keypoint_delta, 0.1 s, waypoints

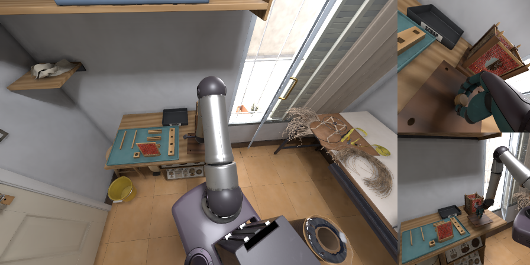R 6 828 565, 1 100 1, 0 -1 100, 21, tips 15 28 124, 24 64 125, 5 65 125, -10 43 56, -22 42 51. Camera 913, 0 79 61, 100 0 0

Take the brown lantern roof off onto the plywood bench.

R500529500501501514501501486t502525491i498487496m500487494r500500500l501498500
